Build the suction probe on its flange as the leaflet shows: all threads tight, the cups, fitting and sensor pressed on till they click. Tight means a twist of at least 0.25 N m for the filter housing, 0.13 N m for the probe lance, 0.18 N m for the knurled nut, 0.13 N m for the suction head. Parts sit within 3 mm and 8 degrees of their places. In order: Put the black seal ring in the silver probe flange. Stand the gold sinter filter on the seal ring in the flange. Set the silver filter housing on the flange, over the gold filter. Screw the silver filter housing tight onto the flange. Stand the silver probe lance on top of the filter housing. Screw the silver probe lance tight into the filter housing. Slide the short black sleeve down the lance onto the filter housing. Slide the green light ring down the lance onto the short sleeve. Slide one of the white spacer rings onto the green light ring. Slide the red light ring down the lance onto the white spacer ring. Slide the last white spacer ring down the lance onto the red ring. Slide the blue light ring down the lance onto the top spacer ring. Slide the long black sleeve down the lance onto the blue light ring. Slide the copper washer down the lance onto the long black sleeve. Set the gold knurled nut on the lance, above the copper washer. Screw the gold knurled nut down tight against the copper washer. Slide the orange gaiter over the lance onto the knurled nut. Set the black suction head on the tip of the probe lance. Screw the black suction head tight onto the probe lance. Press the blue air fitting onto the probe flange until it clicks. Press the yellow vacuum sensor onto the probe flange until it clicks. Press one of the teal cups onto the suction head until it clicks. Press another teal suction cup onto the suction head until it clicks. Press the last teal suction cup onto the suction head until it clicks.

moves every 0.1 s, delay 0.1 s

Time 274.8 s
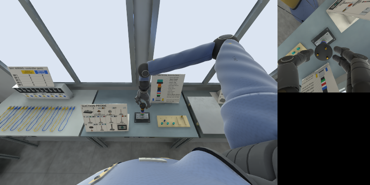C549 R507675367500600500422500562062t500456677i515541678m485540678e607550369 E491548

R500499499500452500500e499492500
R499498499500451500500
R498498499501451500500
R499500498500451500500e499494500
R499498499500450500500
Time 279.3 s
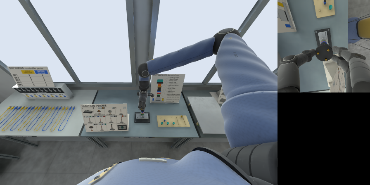C549 R507675367500600499467500406049t500463676i515535678m485535678e605545370 E491548

R498498499500551500500e505508498
R498499499500550500500
R498498499500549500500
R498498500500548500500
R499499500500548500500e505507499
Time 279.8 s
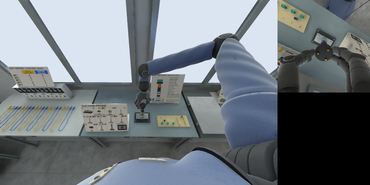C549 R507675367500600499405500469049t500463677i515534678m485535678e606550370 E491548

R498498499500549500500
R498498499500548500500
R499499500500548500500e504507498
R499498500500548500500
R499498499500548500500
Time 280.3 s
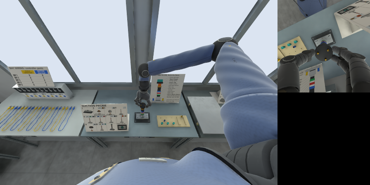C549 R507675367500600499416500554049t500463677i515534678m485534678e608554369 E491548

R499499499501549500500e504508498
R499498499501542500500
R499498499500523500500
R499498499500507500500
hold
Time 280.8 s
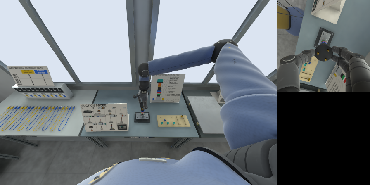C549 R507674367500600500473500596049t500462677i515534678m485534678e609556369 E491548

hold
R499498499500501500500t500507498i500495499m500495499e501495499
R499498499500502500500t500501500i500499500m500499500e500492500
R499499499501503500500t500499500i500501500m500501500
R499499499501500500500t500498500i500503500m500503500e499489501
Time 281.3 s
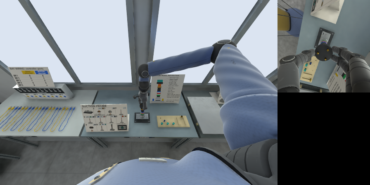C549 R507676367500600500476500597050t500462677i515534678m485534678e608556369 E491548

R500498499500483500500t500497500i500504500m500504500e500486501
R500498499500463500500t500496500i500506500m500505500
R500499499500452500500t500496500e501493500
R499499499500451500500t500499500m500503500
R499498499500451500500i500502500
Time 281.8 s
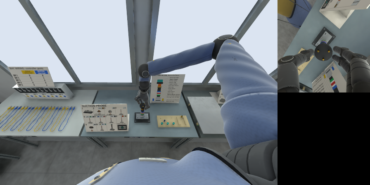C549 R507676367500600500438500578060t500457677i515539678m485539678e607551369 E491548

R499500498500451500500e499493500
R499498499500451500500
R499498499500451500500
R499497499500451500500e499491500
R499499499501452500500
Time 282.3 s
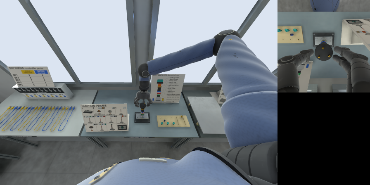C549 R507675367500600499400500500062t500457677i515541678m485541678e605546370 E491548

R499499499501452500500
R499499499500453500500e503503499
R499498499500452500500
R499499499500451500500e500496500
R499498499501451500500
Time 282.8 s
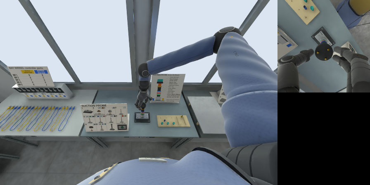C549 R507674367500600499436499423062t500457677i515541678m485541678e604543370 E491548

R499499499501452500500e495489501
R499499498500451500500
R498498499500451500500
R499499498500451500500
R499498499501451500500e495491500
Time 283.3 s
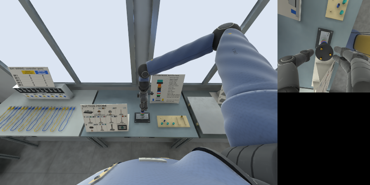C549 R507676367500600499521499402062t500457677i515541678m485541678e601539371 E491548

R499499499501451500500
R499499498500451500500
R499498498500451500500e496490500
R499498498500451500500
R499499498500451500500
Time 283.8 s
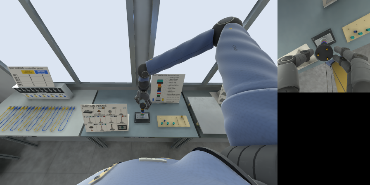C549 R507675367500600500589500455062t500457677i515541678m485541678e598533371 E491548

R499499498500451500500e498492499
R500498499500451500500
R499498499500451500500t500505500i500495500m500495500e497489499
R499499498500451500500
R499499499500453500500t500505500i500495500
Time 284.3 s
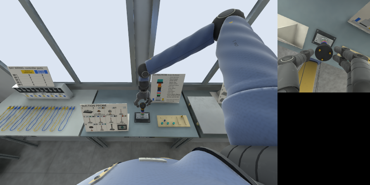C549 R507675367500600500591500541061t500458677i515541678m485540678e595527371 E491548

R499499499500469500500t500506500i500495500m500495500
R500499499500487500500t500501500i500495500m500501500e506506500
Ri500495500m500501500e512513499
R500499499500505500500t500503499i500499500m500498500e513515499
R499499499500523500500t500509498i500497499m500494499
